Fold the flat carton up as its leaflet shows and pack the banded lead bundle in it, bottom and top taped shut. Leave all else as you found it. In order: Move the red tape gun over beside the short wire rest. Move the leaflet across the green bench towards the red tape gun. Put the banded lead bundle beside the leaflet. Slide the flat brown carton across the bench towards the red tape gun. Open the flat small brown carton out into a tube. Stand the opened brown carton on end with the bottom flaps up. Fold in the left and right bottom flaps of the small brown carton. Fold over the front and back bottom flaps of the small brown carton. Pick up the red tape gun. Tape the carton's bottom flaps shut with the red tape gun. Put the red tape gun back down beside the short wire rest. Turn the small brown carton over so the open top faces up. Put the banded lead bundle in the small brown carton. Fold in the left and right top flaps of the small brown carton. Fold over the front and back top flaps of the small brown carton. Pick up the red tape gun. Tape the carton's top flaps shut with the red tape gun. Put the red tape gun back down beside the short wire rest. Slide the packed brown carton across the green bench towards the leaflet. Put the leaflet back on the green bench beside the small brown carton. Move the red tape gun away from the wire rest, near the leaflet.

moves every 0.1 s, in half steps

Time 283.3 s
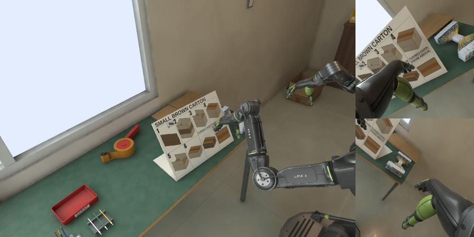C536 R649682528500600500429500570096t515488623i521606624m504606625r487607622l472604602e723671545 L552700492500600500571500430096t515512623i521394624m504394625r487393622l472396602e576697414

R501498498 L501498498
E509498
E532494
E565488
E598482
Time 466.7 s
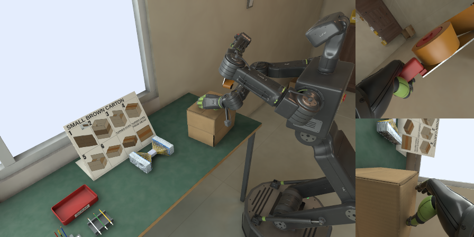C536 R532686531506561579401493513087t507497624i517600626m504598625r488599622l473595607e599649551 L570636608448522582420453462000t504447608i520468576m507465576r492473573l481472572e550612491

Rt508506502 L487584477
Rt508504501i504500500 L484570472
Rt508503501 L480556470
Ri504501500m500501500 L479532473496500501500
Rt508502501 L486512478494500502500
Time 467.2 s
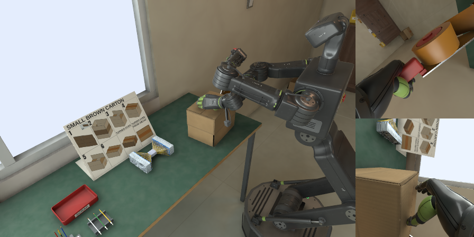C536 R532686532506561579401493513086t506498624i517600626m504597625r488599622l473595607e599649551 L564653601448522582420453462000t504447608i520468577m507465576r492473573l481472572e543621485

Rt508501501 L491500485489502506500
Rt508500501i504502500 L494500489480502510500
Rt508499501 L496500495477500513500
Rm500501500 L499500496477500513500
L499498496483502511500t508482489e515476509
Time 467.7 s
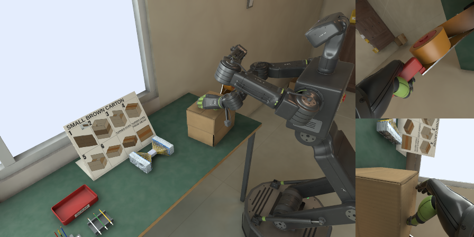C536 R532686532506561579401493513086t507498624i517602625m504598625r488599622l473595607e599649551 L564654599446528580424444469000t504447608i520467577m507464576r492473573l481473572e545616486

Rt508499501 L498498494
Rt508501501i504499500m500499500
Rt508502501i504498501
Rt508503501i504498501
L499498496489500509500
Rt508502501 L499494496484498515500
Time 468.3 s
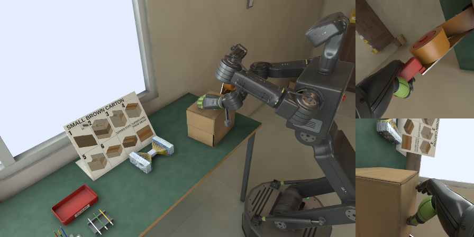C536 R532686532506561579401493513086t506499624i517602625m504597625r488599622l473596607e599649551 L564654599446529579425442469000t504447609i520467578m507464576r492473573l481473572e546614487

Rt508501501i504499500 L499482496484498515500
Rt508500501 L499468496
Rt508499501i504500500m500501500 L498458494
Rt508498501 L498456491
L503460498491502507500
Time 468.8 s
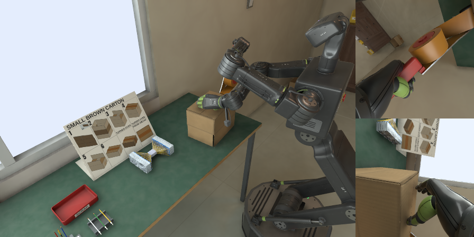C536 R532686532506561579401493513086t506498624i517601625m504598625r488599622l473596607e599649551 L564646600443529577427438470000t504447609i520467578m507464576r492473573l481473572e549609487

Rt508500501 L506468508487502510500
Rt508504501i504499500m500499500 L509472511487502510500e529480521
Rt508507502i504498501m500498500 L514470512
L503482498500500500500
Rt509506502 L487500480506498495500
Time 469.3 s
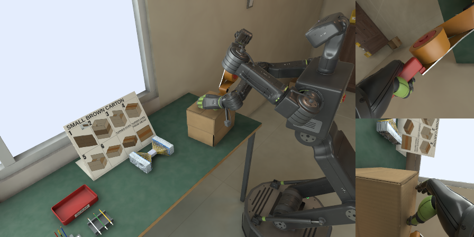C536 R532686532506561579401493513085t506499624i517601625m504596625r488599622l473596606e599649551 L566640601442530576430434473000t504447609i520467577m507464576r492473573l481472572e553606490

Rt508504501i504498501 L476510468515498491500
L478508469523500487500
L485504474523502487500
Rt508501501i504498501m500501500 L486510478518502491500
Rt508500501i504499501 L489514486511502494500e479518476
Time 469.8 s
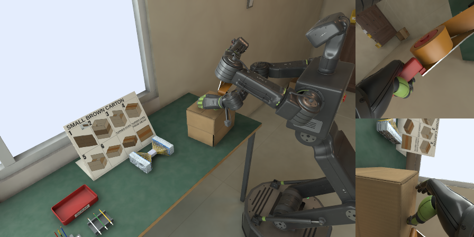C536 R532686532506561579401493513085t507500624i517602625m504596625r488599622l473596606e599649551 L561639595444521581424447461000t504447609i520468577m507464576r491473573l480472572e544609479

Rt508499501 Le489512489
Rt508498501m500501500
hold
Rt508500501
Rt508503501i503498501m500499500 L500520510492500506500
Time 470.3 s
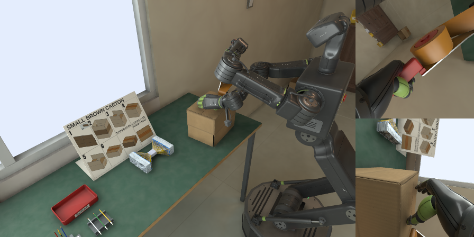C536 R532686532506561579401493513086t507499624i517601625m504597625r488599622l473596606e599649551 L561638594445521581423449461000t504447608i520468577m506464576r491473573l480472572e544609478

Rt508506501i503497501 L514520527479500512500e533482543
Rt508506502 L513516520482500509500e528484534
Rt509505502i504497501 L502502499497502502500e503492498
Rt509502501i504498501 L488496481504502499500
Rt509501501 L483498475504500499500
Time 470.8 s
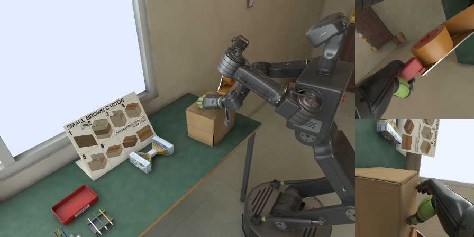C536 R532686532506561579401493513085t506500624i517602625m504597625r488599622l473597606e599649551 L562642597444527578426441467000t504447609i520468577m507464576r491473573l481472572e547606482

Rt509500501i504498501m500501500 L489500483
L498500494502500499500
hold
Rt509501501i504498501
Rt509503501i502497501m500499500
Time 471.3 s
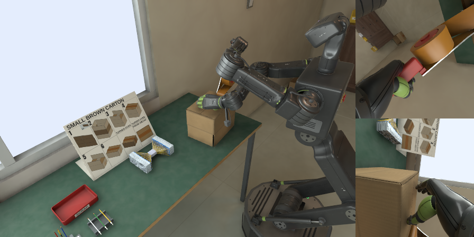C536 R532687532506561579401493513085t506500624i517602625m504597625r488599622l473597606e599649551 L560642594444526578426442466000t504447608i520468577m507464576r491473573l481472572e546606480

R511498504498490497500t509501501i502498501m501500500l499503499 L499498498503500498500
R520484503498476497500t509497501i502499500m500503500r500502500l499504498 L496498495505502496500
R525480503496468498500t507492500i502501500m500505500r500504500l499504498 L495498494506502498500
R527486502496464498500t503491499i503502500m500505500 L496498495508500497500
R527492499496464498500 L498498494506500495500
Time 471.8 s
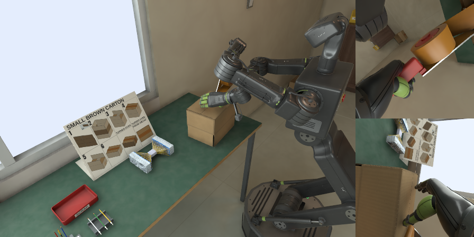C536 R536684532488563577401495489094t515492624i520602626m504602625r488603622l472601604e602647562 L558641593444525579425444465000t504447608i520468577m507465576r491473573l481472572e544607478

R527494499496464498500 L497498492506500495500
R526496500496466498500 L493498491508500497500
R526496500496466498500 L491498489509502495500
R524496499495464496500e534488557 L490498487508502494500
R526496500495464496500 L490496487506500495500
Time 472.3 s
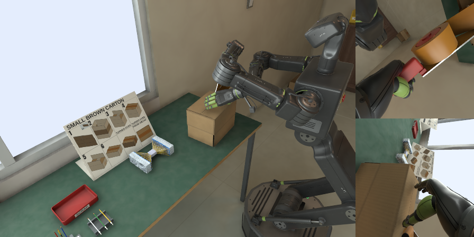C536 R542683531465567566410496456096t515491624i521602625m504602625r488603622l472601604e610645578 L556641590446524581423448463000t504447608i520468577m507465576r491473573l480472572e542609473

R526496500496466498500 L492494486508500497500
R526496500494466499500 L493494488509500495500
R524498502494466499500 L492494486e488508481
R524500502496466498500 L492494486506500495500e490506480
R521512501496466498500 L490494487508500497500e490508480
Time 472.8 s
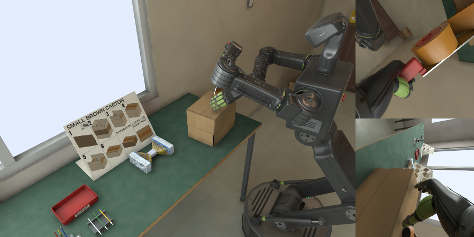C536 R547683531449569551427495432096t515491624i521602625m504602625r488603622l472601604e621645592 L554640587446522581422451462000t504447608i520468577m507465576r491473573l480472572e540610468

R520528503496466498500 L490494487508500497500e490510480
R515526503499476498500 L474490467511500491500e480516452
L455486439516500488500e472528418
R502514499t506499501 L437484422519500485500e472536398
R500512500498500497500t508499500 L431486417520500487500e478540393
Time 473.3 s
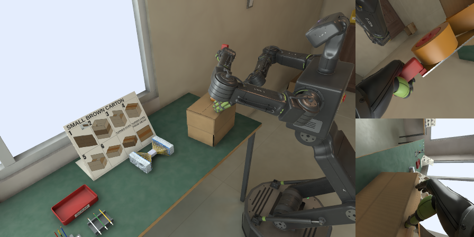C536 R549686530440570540440494421096t509491623i518603625m504602625r488603622l472601604e627646597 L543636573448518583418462457000t504447608i520468577m507465576r491473573l480472572e535614453

Rt509499501i503498501 L431488417520500487500e485546393
R501512502t510500501i504498501 L432490419519500485500e489566397
Rt511500501 L434494417519500485500e495578402
Rt512501501i505498501 L434498417519500488500e503584409
Rt509502501i504499500 L434500417519500488500e511584416
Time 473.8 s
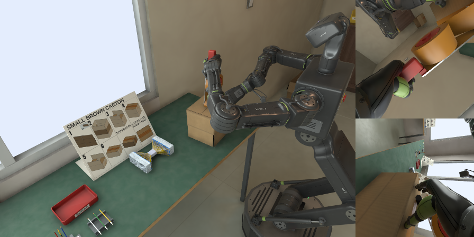C536 R549686530441570540440494420096t510490623i519603625m504602625r488603622l472601604e628646597 L526632550449511585415480452000t504447608i520468577m507464576r491473573l480472572e533630427

Rt506507502i503497501m500498500 L431502417519502488500e517578424
Ri502497501 L431506417519502488500e524572433
Rt505506502m500499500 L434510417519500488500e526564439
Rt506505502i502499501 L435512419517500489500e528566448
Rt506504502m500501500 L433514420515502491500e525562463
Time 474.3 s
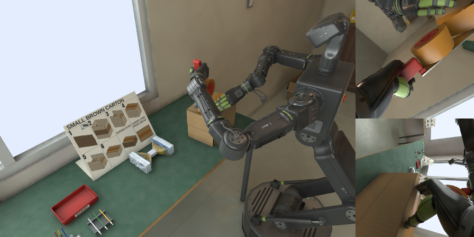C536 R549686530441570540440494420096t509491623i518603625m504601625r488603622l472601604e628646597 L509631527450504587413498450000t504447608i520468577m507464576r491473573l481472572e539647411

Rt506503501 L434512425519500488500e524558472
Rt506502501i503499501 L441506430522500483500e524556476
L449496434527500479500e522556486
Rm500501500 L453502435527500479500e521560494
Rt507502501 L452514438527500479500e521570507
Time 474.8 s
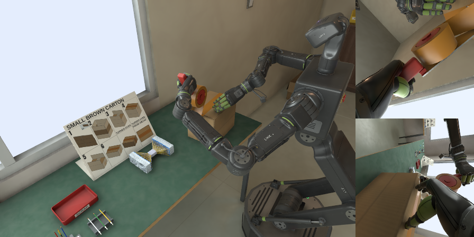C536 R549686530441570540440494420096t508490623i517602625m504602625r488603622l472601604e628646597 L494634508450494587415523453000t504447608i520468577m507464576r491473573l481472572e545662406

L449520438527498479500e522578518
L452528441528498478500e522580528
L456536443528500478500e521576534
L462546451528500478500e525576542
L469556460527498476500e528576549
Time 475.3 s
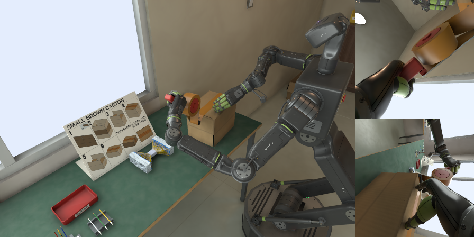C536 R549686530441570540440494420096t508490623i517602625m504602625r488603622l472601604e628646597 L482645493448482583422549461000t504447608i520468577m507464576r491473573l481472572e550682413

L474560467527498476500e529570554
L478558469528500478500e525560559
L493540488521500484500e522548551
L510514513e521534537
L517498519510498490500e524534534
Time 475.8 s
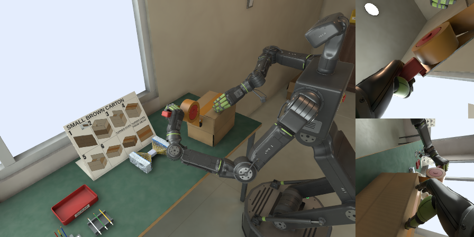C536 R549686530441570540440494420096t508490623i518602625m504602625r488603622l472601604e628646597 L479656490445476580429564470000t504447608i520468577m507465576r491473573l481472572e556696426

L513494513519494485500e530540542
L508496507524492482500e534540550
L502496503523492484500e530532552
L501498502516496488500
L501496502508498494500
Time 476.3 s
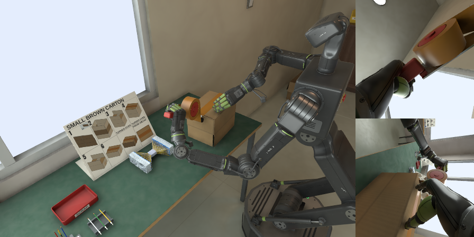C536 R549686530441570540440494420096t508490623i517602625m504602625r488603622l472601604e628646597 L480656491438470572438575479000t504447608i520468577m507465576r491473573l480471573e563704437

hold
hold
L506494501512500493500e509512528
L507492499520500490500e518518549
L508492501521500488500e520518558
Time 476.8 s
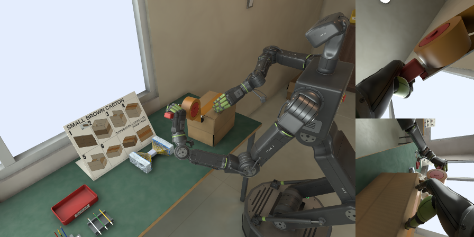C536 R549686530441570540440494420096t508490622i517602625m504602625r488603622l472601604e628646597 L481655490437465570440578485000t504447608i520468576m507465576r491472573l480471573e565706442

L508490501523500490500e519514554
Le514510537
L505496504
hold
hold
